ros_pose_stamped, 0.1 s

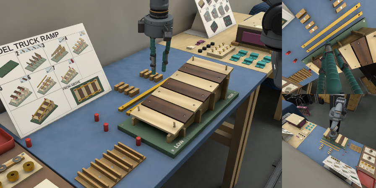R 546 19 122, 2 -5 -100, -20 -98 5, 35. Base. Camera 282 962 572, 28 -82 -50, -94 -33 0
pose: {position: {x: 0.5455, y: 0.0192, z: 0.1225}, orientation: {x: 0.994, y: -0.102, z: 0.011, w: 0.026}}
gripper: {position: 0.0353}
base: {forward: 0.0000, left: 0.0000, turn_left: 0.000}

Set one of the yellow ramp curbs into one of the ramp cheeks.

pose: {position: {x: 0.5585, y: -0.0028, z: 0.1235}, orientation: {x: 1.000, y: -0.023, z: 0.008, w: 0.013}}
